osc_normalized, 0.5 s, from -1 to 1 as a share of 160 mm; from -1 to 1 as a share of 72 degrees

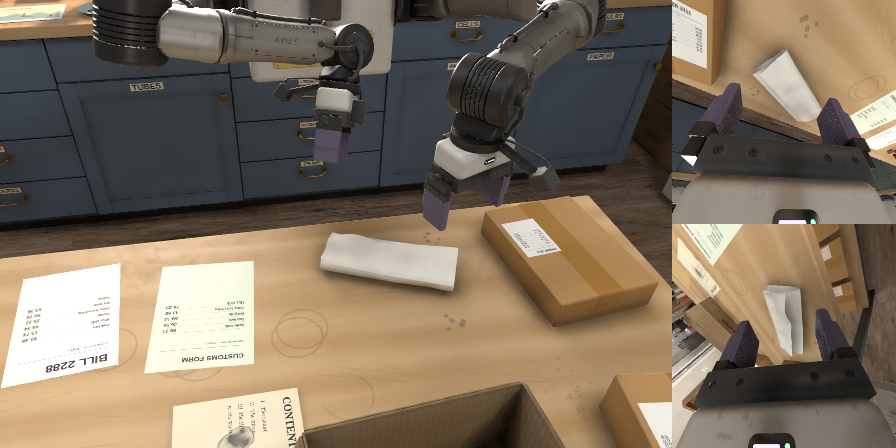R 414 -43 1000, 48 -21 -85, -78 34 -53, 71. L 621 106 1031, 0 -1 -100, 37 -93 1, 94. Base. Camera 1201 -194 1503, -76 16 -63, 19 98 1

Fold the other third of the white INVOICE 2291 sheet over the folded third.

[-0.014, -0.096, 0.054, 0.008, 0.017, 0.000, -0.99, 0.000, 0.000, 0.000, 0.000, 0.000, 0.000, -1.00, 0.000, 0.000, 0.000]
